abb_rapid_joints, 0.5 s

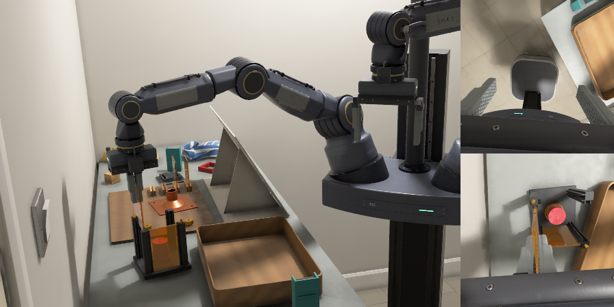R joints 23 53 -28 32 6 86 -86, 552 -567 195, -1 0 -100, -73 68 1, 3. L joints -37 32 0 75 -16 86 39, 446 2 354, 0 0 -100, 0 -100 0, 110. Torso joints 593. Base. Camera 1642 215 700, -86 -41 -30, -42 91 -6
T_ROB_R: MoveAbsJ [23.4,53.3,-28.4,31.9,6.3,85.6,-85.7], vmax, fine, tool0;
T_ROB_R: g_MoveTo 3.4;
T_ROB_L: MoveAbsJ [-36.7,31.7,-0.3,74.7,-15.9,86.0,39.3], vmax, fine, tool0;
T_ROB_L: g_MoveTo 110.0;
Set_torso [592.5];
Set_base [0.0,0.0,0.0];

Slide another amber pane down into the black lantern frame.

T_ROB_R: MoveAbsJ [23.8,56.6,-29.9,37.8,8.6,76.8,-86.8], vmax, fine, tool0;
T_ROB_R: g_MoveTo 0.4;
T_ROB_L: MoveAbsJ [-36.7,31.7,-0.3,74.9,-15.9,85.8,39.3], vmax, fine, tool0;
Set_torso [593.8];
Set_base [0.1,0.1,0.0];
